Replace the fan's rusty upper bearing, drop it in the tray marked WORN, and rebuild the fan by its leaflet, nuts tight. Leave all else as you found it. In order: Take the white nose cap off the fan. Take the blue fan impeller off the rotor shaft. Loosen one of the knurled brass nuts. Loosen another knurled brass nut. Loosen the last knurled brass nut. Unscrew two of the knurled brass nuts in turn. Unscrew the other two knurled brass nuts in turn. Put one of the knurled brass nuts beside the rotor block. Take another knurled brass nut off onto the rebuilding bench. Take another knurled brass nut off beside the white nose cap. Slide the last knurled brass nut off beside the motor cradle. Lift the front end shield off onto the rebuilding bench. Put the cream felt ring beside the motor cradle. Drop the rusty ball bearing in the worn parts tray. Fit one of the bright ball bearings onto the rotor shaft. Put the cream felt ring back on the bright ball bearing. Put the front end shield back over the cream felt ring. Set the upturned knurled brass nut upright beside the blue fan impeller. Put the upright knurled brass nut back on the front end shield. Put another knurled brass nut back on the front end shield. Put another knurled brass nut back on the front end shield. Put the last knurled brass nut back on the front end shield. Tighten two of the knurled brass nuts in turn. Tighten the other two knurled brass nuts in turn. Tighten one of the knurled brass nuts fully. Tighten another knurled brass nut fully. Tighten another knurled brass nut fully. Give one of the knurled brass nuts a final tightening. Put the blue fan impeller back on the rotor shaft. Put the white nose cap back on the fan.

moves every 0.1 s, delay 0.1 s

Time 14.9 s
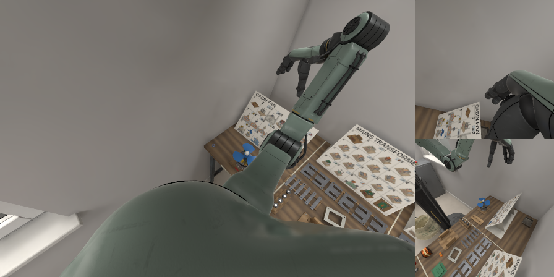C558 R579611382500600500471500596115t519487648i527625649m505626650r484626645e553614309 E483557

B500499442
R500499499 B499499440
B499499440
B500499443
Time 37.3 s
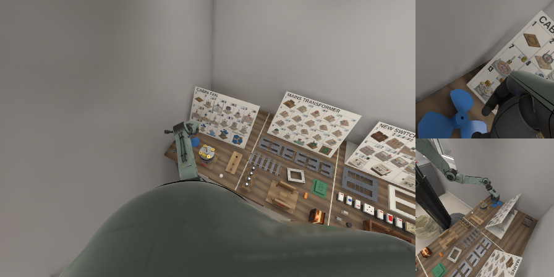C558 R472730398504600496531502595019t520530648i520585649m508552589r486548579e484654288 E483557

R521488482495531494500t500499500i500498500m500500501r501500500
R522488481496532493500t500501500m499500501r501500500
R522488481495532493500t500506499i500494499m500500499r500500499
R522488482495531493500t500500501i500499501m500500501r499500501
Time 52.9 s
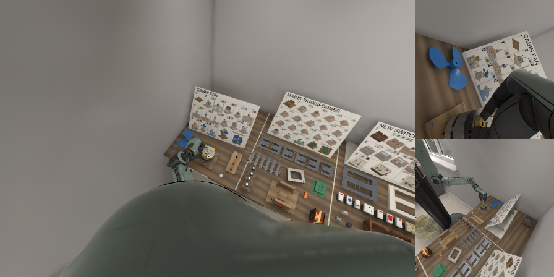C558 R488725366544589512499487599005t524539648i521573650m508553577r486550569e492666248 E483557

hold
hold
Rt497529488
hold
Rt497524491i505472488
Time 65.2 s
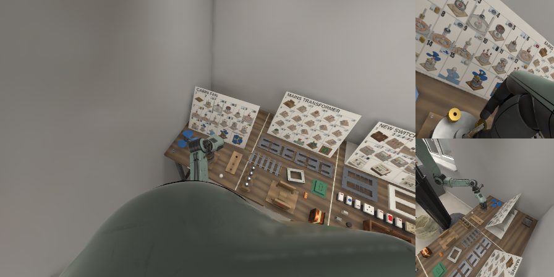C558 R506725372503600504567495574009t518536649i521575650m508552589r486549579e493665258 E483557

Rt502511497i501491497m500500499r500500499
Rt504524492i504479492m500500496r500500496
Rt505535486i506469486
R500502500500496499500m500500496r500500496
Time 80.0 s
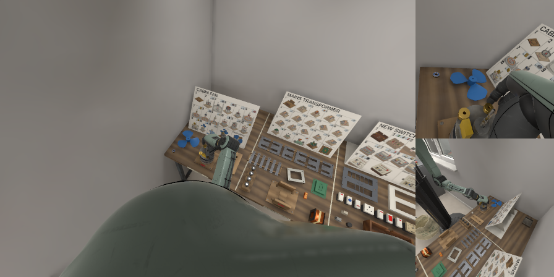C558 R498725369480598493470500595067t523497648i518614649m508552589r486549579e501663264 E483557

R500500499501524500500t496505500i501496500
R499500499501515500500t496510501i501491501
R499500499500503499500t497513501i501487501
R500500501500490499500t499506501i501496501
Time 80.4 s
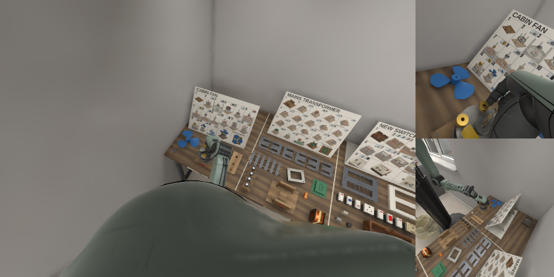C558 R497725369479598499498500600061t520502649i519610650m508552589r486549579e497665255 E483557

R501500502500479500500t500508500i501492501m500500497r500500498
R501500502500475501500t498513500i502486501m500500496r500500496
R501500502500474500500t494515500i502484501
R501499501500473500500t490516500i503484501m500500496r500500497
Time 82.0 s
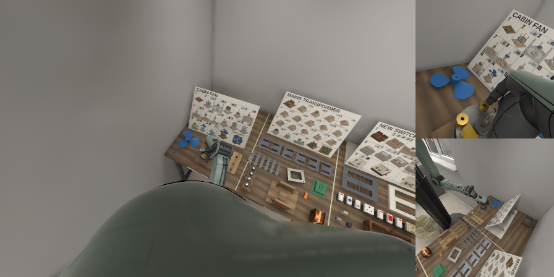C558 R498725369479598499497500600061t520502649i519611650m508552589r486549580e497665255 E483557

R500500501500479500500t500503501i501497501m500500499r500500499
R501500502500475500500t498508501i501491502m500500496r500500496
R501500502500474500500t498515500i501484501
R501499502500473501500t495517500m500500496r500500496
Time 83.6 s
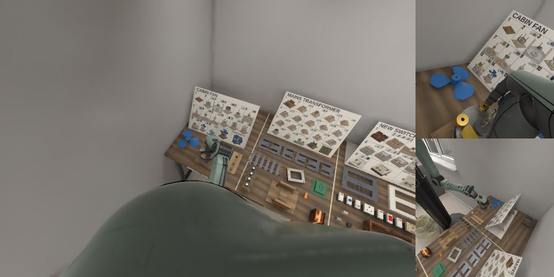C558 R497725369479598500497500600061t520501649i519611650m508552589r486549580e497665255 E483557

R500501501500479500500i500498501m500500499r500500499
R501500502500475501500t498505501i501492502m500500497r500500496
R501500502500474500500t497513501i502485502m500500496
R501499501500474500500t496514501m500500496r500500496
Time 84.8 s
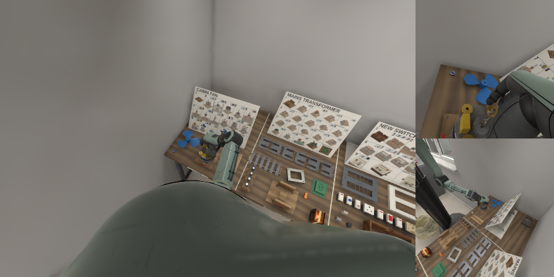C558 R498725369483598488443500582068t522497649i519614650m508552588r486549578e504661272 E483557

R500500499500511500500
R500500499501521500500
R499500498501525500500t499500500
R499499497500526500500
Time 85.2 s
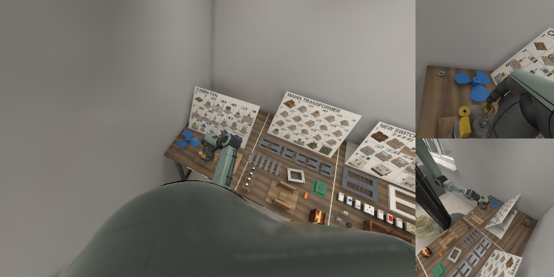C558 R498725369481598492462500592070t520496649i519617650m508552589r486549579e501662267 E483557

R499500498500526500500
R500500499501524500500t500501500
R500500500501514500500t500505500i500496500
R500501500500503499500t500508500i500493500
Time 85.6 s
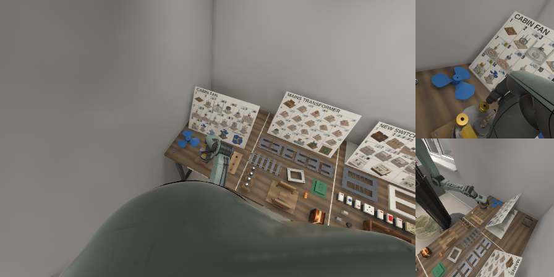C558 R497725369479598500497500600069t520496649i519617650m508552589r486549579e497665256 E483557

R500500501500490499500t499510500i500490500
R500500501500479500500t499504500i500491500
R501500502500475500500t499500500i500501500
R501500502500474500500t496505500i502497501m500500499
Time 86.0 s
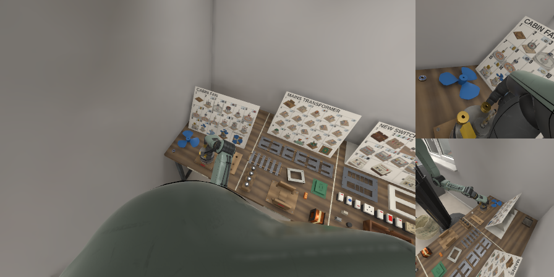C558 R497725369480598496479500598062t523501649i518611650m508552589r486549579e498664258 E483557

R501499501500473500500t494513500i502492501m500500497r500500497
R501499502500475501500t496512501
R501499502499485501500t500503500i499498500m500499500r500500499
R500499501499496500500t504496500i498504499m500500502r500500502
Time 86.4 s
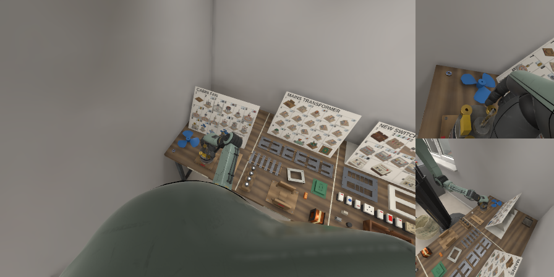C558 R498725369483598489446499584057t519504649i520608651m508552587r486549577e503661270 E483557

R499500499500510500500t504493500i498506500
R499500498500520500500i499505500
R499500497500525500500t502497500i500503500
R500499498500526500500t501497500i500503500
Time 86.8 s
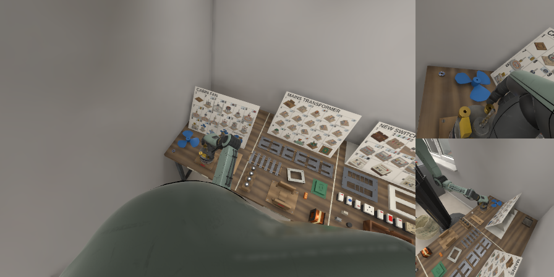C558 R498725369481598492462500592067t522497649i518614650m508552589r486549579e502662267 E483557

R500500499500526500500t501497500
R499501499501524500500t496503500i501499500m500500501r500500501
R499501499501514499500t496508500i501494500
R500500499500502499500t497511500i501491500
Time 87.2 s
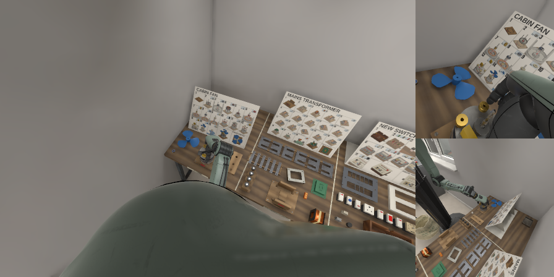C558 R497725368479598499497500600068t521497649i519615650m508552589r486549579e497665256 E483557

R500499501500490500500t499510500i500490500
R501500502500480500500t500503500i501498500m500500499
R501500502500475500500t499507501i502493501m500500497r500500497
R500500502500474500500t494514501i503487502m500499496r500500496
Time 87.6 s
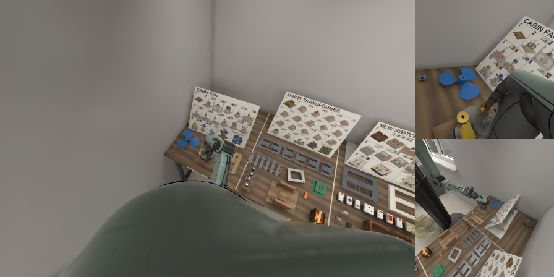C558 R497725369480598496479500598061t524502649i518611650m508552589r486549580e498664258 E483557

R501500502500473500500t492517500i502485501m500500496
R501499502500474500500t494513500i501489501
R502499503500484500500t500504500i500499500m500500501r500500501
R501500502499497501500t506497500i498505499m500500503r500500502
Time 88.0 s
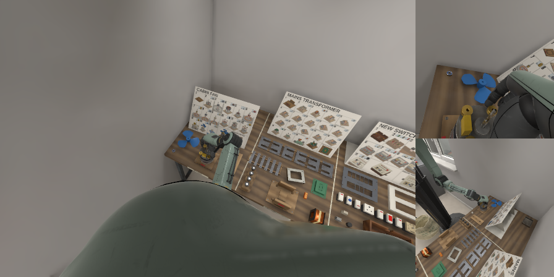C558 R498725369483598489445500584055t518505649i520606651m508552585r486549576e503661270 E483557

R500500499499510501500t506495500i498506499
R499499498500521500500t505496500i499505499
R498500497500525500500t504497500i500503500
R499500498500526500500t503497500i500504500
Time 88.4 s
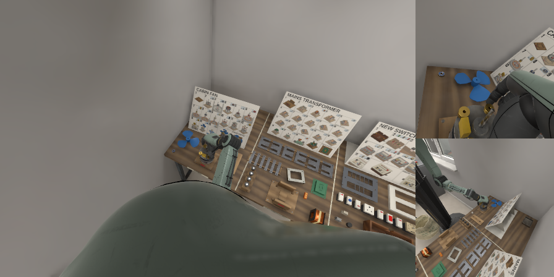C558 R498725369481598492462500592065t523498648i519613650m508552588r486549578e501662267 E483557

R500500499500526499500t502496500i500505500
R500501499501524499500t495504500i501497500m500500502r500500502
R499500499501515500500t494509500i501492500
R499500499500503500500t495513500i501488500
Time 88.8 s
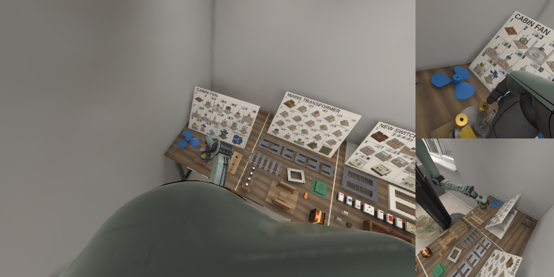C558 R497725369479598499497500600066t523498649i519614650m508552589r486549579e497665256 E483557

R500500500500490500500t498504500i500497500m500501500
R501501501500479500500t500508501i501492501m500500497r500500498
R501500502500475500500t498512500i502486501m500499496r500500496
R501500502500474500500t494516500i502482501m500500496
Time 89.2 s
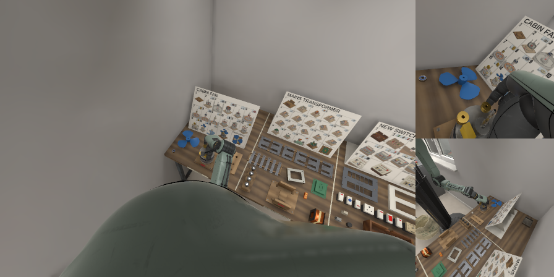C558 R497725369480598496479500598060t525502649i518611649m508552588r486549579e498664259 E483557

R501500501500473500500t491518500m500500496r500500496
R502499502500474500500t492514500i501487501m500500498r500500498
R503499503500484500500t499505500i499499500m500499501r500500501
R502500504500497500500t505498500i498509499
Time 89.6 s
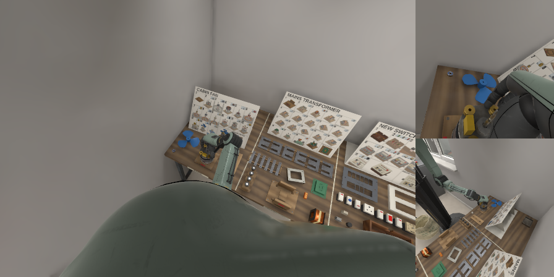C558 R498725369483598489445500584053t520505649i521602651m508552584r486549574e503662270 E483557

R501500502500510500500t506495500m500500502
R500499500500521500500t504496500i498507499
R499499498500525500500
R499500498500526500500t503498500i500504500
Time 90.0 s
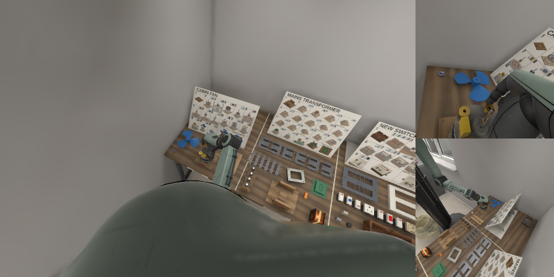C558 R498725369481598492462500592065t524499648i519613649m508552586r486549576e502662267 E483557

R499500498500526500500t500495500i500506500m500500501r500500501
R499501498501524500500t494504500i501498501m500501503r500500503
R500501499501515500500t494507500i501498500
R500500499500503499500t495511500i501498500
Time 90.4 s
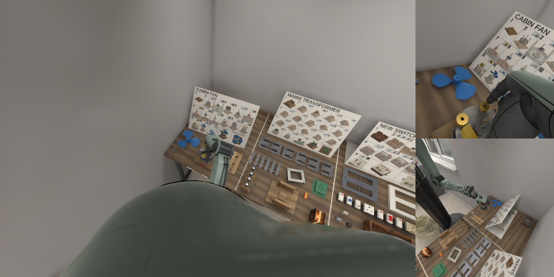C558 R497725369479598499497500600067t523498649i519615650m508552588r486549578e497665256 E483557

R500499501500490499500t498506500m500500501
R500500502500480500500t499502500i500498500
R501500503500475500500t499504500i500492501m500500499
R502500503500474500500t497511500i500487501m500500497r500500497
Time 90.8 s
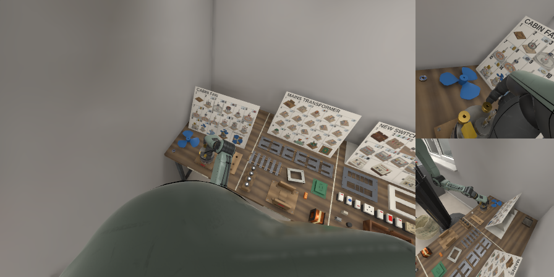C558 R497725369480598496479500598061t523503649i520614649m508552589r486549579e498664259 E483557

R502499502500474500500t496519500i501484501m500500496r500500496
R502499503500475501500t496515501i501489501m500500498r500500498
R502499503500484501500t499505500i500498500m500500501r500500501
R501499502500496500500t503497500i499506500m500500503r500500503
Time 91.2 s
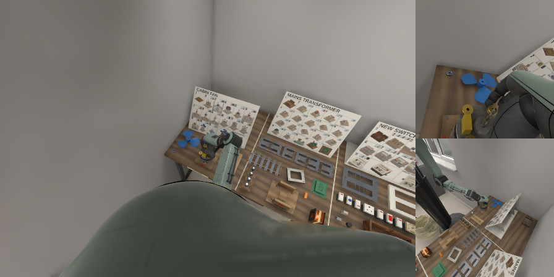C558 R498725369483598489446500584055t520505649i520606650m508552586r486549576e503661270 E483557

R499499500500510500500
R499499499500521500500t503495500i499505500
R499500497500525500500i500503500
R499500498500526500500t502497500i500504499
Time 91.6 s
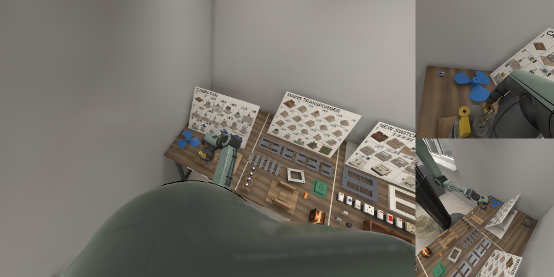C558 R498725369481598492462500592065t522499648i519613650m508552589r486549579e501662267 E483557

R499501499500526500500t500494500i500505500
R499501499501524500500t498496500i500503500r500500501
R499500498501515500500t497499500i500500501
Rt497501500i500498500m500500501
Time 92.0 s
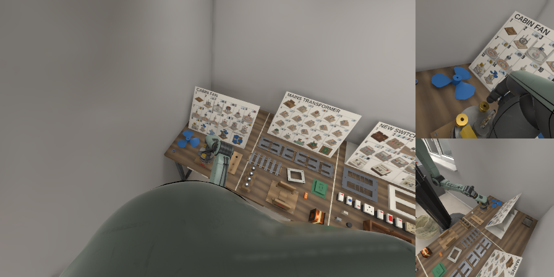C558 R497725369479598500497500600073t523494648i519619650m508552589r486549579e497665256 E483557

hold
Rt498501500
hold
hold
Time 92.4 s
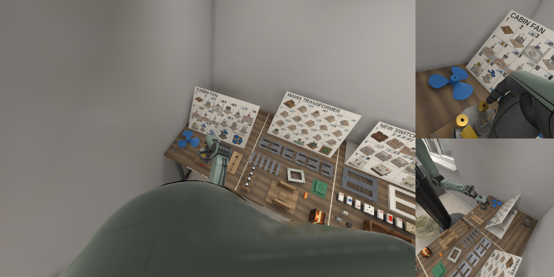C558 R497725369479598500499500600070t520495648i519617650m508552590r486549580e497665254 E483557

R500500500t500505500i500497500
Rt500508500i500493500
Rt500511500i500490500
Rt500506500i500490500
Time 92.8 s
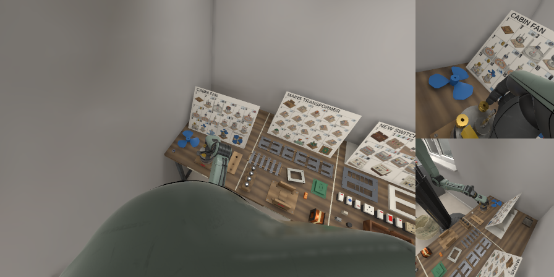C558 R497725369479598500499500600062t520501648i519612650m508552590r486549580e497665255 E483557

Rt500502500i501500500
Rt500505501i501497501m500500499r500500499
Rt500511501i501492501m500500496r500500496
Rt500516501i501485501
Rt499515500i501485501m500500496r500500496
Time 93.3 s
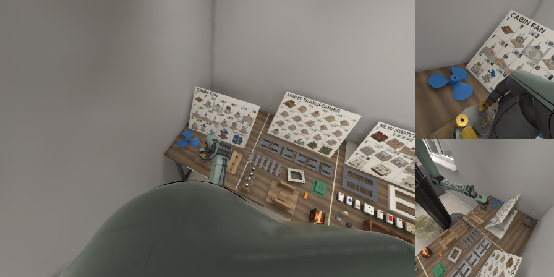C558 R497725369479598500499500600056t520506649i520609650m508552588r486549579e497665255 E483557

Ri501485500m500500496r500500497
Rt497512499m500500496r500500497
Rm500500496r500501497
Rt496512499i502487500m500500496r500501497
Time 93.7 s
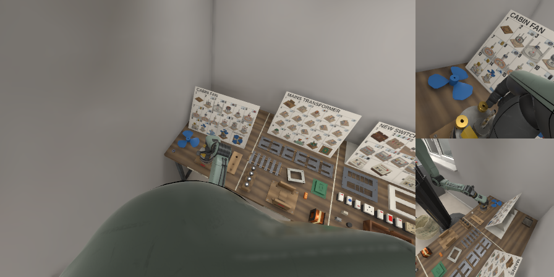C558 R497725369479598500500499600051t522509649i518605650m508553583r486549574e497665254 E483557

Rm500500496r500501497
R500500500500493500500t495512499m500500497r500501497
R500500501500483500500i503488500m500501497r500501497
R500500502499476500500t493511500
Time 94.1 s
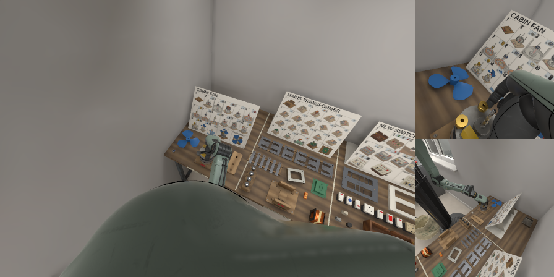C558 R497725369479598500497499600051t523509649i517606650m508553578r486550570e497665255 E483557

R501500501499473500500t489511499i505486501m500501498r500501498
R503499501500471500500t492513500i503485501
R506499502500471500500t491515499i501483500
R507499504500478500500t492511500i499492500m500500501r500500501
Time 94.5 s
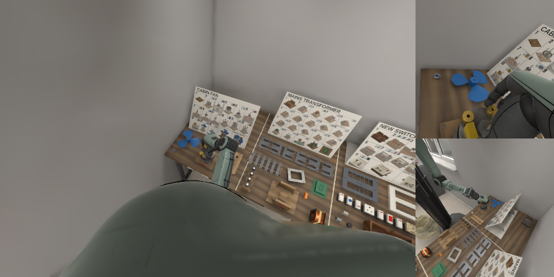C558 R497725368481598492462500592048t530511649i521601650m508554576r486551567e502663265 E483557

Rt491498501i500503501m500500502r500498505
R505500504501502499500t489485500i500514500m500500507r500497509
R504500502501514499500t487481500i499517499m500499508r500500508
R502500501501522500500t486485499i499514499m500500508r500499507
